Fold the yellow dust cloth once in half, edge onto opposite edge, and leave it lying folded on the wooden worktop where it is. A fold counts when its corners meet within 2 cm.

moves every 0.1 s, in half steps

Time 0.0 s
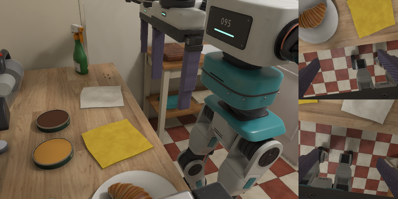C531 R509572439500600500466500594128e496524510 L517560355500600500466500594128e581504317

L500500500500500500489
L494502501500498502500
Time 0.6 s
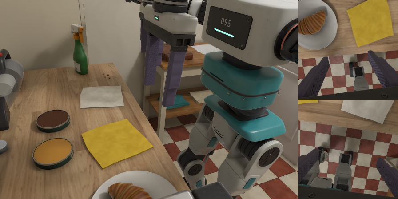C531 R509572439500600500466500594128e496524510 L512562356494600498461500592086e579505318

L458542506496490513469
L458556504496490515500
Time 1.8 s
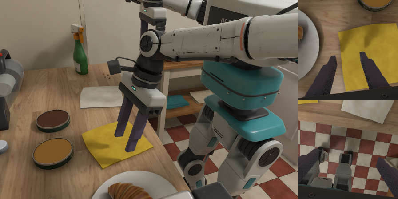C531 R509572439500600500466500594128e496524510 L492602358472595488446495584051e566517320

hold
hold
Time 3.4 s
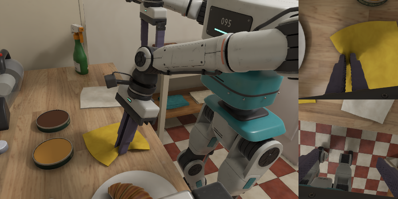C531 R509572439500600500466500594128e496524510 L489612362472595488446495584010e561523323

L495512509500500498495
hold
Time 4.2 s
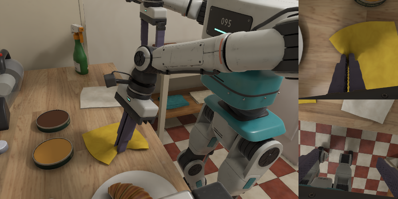C531 R509572439500600500466500594128e496524510 L488612363472595488446494584004e560523324

L497500507493500493500e479488523
L492480515484500486500
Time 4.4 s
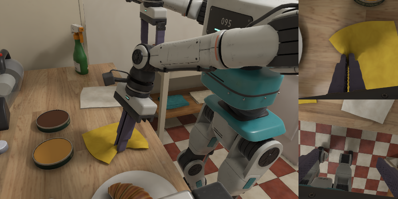C531 R509572439500600500466500594128e496524510 L488612363473595487446496584004e559522325

L484462525475500484500
L479454532471500482500
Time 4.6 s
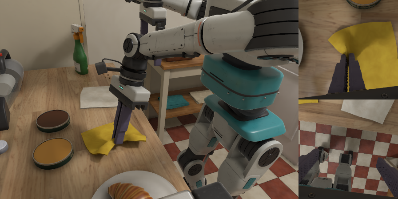C531 R509572439500600500466500594128e496524510 L485606367481595476446510583004e553519333

L484466527478500485500
L494486513489500494500
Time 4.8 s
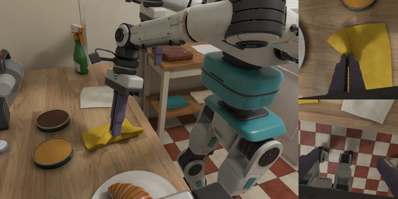C531 R509572439500600500466500594128e496524510 L484604369485594470446518583004e547517341

hold
hold
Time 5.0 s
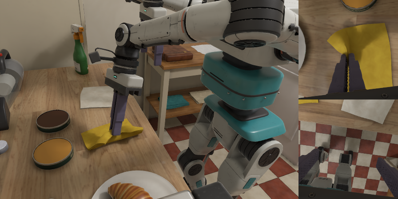C531 R509572439500600500466500594128e496524510 L484603369485594469446519582004e547517342

hold
L483490521487502492500
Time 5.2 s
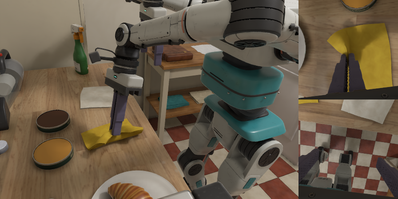C531 R509572439500600500466500594128e496524510 L484603369485594469446519582004e547517342

L470482539473504482500
L470494545468502479500
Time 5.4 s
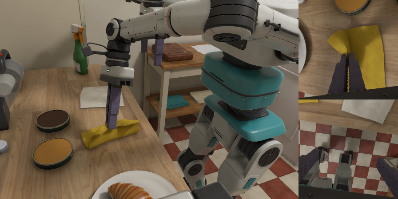C531 R509572439500600500466500594128e496524510 L481601373491591460449530581004e541518353

L477510536469500482500
L483526523471502484500
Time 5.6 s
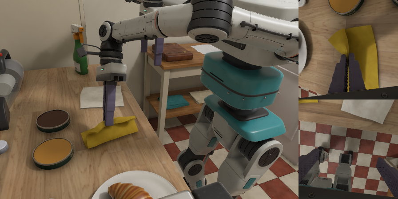C531 R509572439500600500466500594128e496524510 L478603378499585448452546575004e537523367

L490534516476502487500
L495524509485502492500
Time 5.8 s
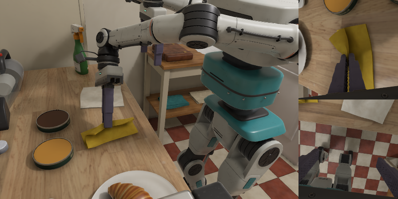C531 R509572439500600500466500594128e496524510 L477606379502582442455552572004e534529377

hold
hold
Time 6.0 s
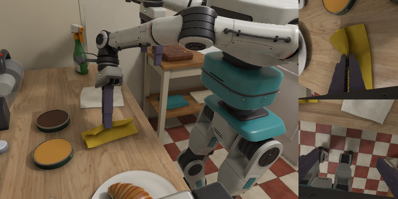C531 R509572439500600500466500594128e496524510 L477607380503580440456555571004e534531379

hold
L500500500500500500526
hold
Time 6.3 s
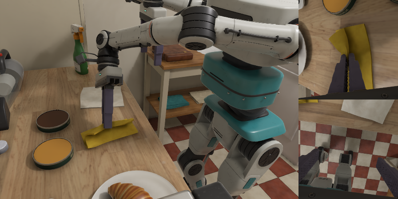C531 R509572439500600500466500594128e496524510 L477607380503580441456554571004e534531379

hold
hold
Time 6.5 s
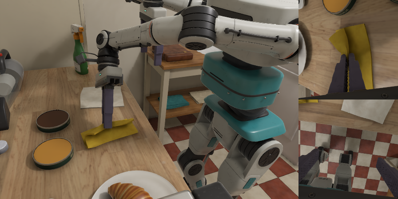C531 R509572439500600500466500594128e496524510 L477607380503580441456554571004e534530379

hold
hold
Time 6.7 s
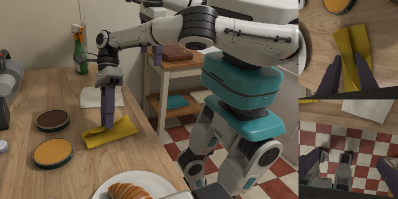C531 R509572439500600500466500594128e496524510 L477607379503580441456554571030e534531379

hold
hold
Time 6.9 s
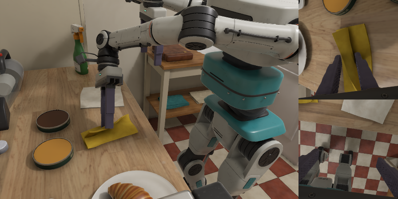C531 R509572439500600500466500594128e496524510 L477607379503580440456554571030e534531379

Le499512492
L498500502e498522490
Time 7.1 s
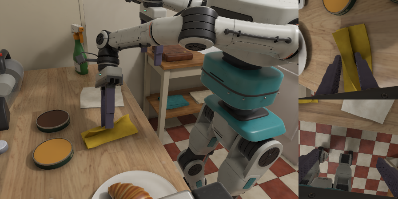C531 R509572439500600500466500594128e496524510 L477607380503580440456554571030e534532378

L492500511502498502500e498524502
L482498527507498505500e498514516
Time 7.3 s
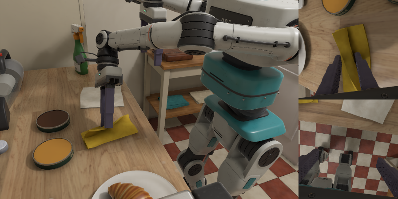C531 R509572439500600500466500594128e496524510 L476607381503581441455554572030e534534378

L476494540511500508500e501500518
L473490547518502511509e503490504
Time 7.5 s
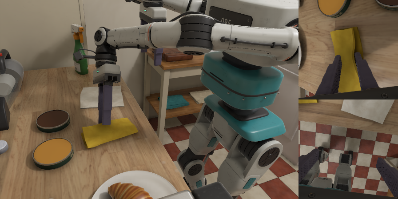C531 R509572439500600500466500594128e496524510 L474606385501583445454549574030e534535380

L480470543524500514500e504472473
L494446537527500518540
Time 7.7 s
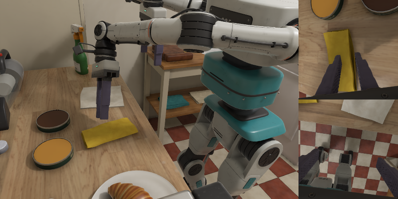C531 R509572439500600500466500594128e496524510 L471604390496588452451540578030e534532378

L510426529527500518500
L526418522527500516540
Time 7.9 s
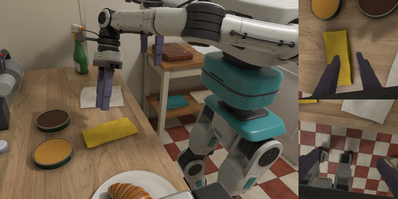C531 R509572439500600500466500594128e496524510 L471598393491591459450531581036e536525370

L535424519526500514533
L537436517524500514500
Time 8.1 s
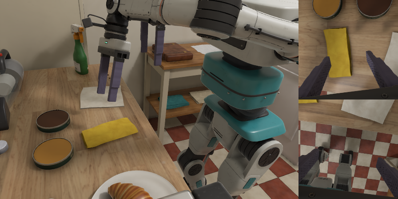C531 R509572439500600500466500594128e496524510 L476587395483594471448517584080e539519361

L526460510516500510500
L510486502506500501500
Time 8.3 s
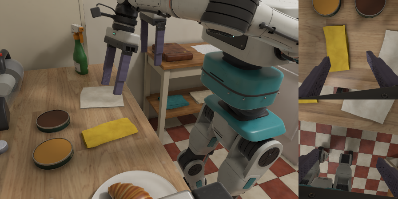C531 R509572439500600500466500594128e496524510 L479582397479595476447510585080e542516355

hold
L500502500
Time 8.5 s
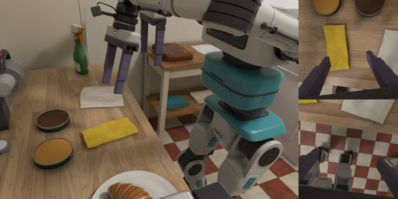C531 R509572439500600500466500594128e496524510 L479582397479595478447508585080e542516354

hold
hold
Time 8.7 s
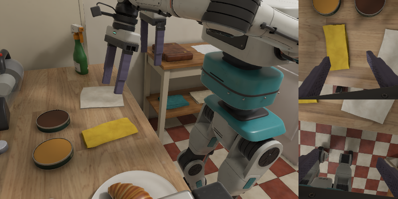C531 R509572439500600500466500594128e496524510 L479582397480595478447509585080e542516355

hold
hold
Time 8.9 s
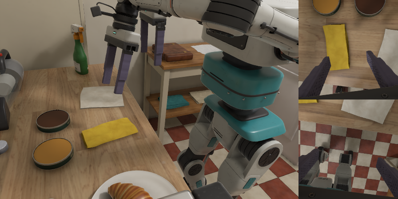C531 R509572439500600500466500594128e496524510 L479582397480595478447509585080e542516355

hold
hold
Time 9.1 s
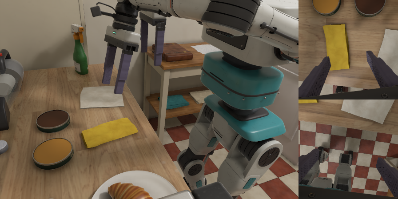C531 R509572439500600500466500594128e496524510 L479582397480595478447509585080e542516355

hold
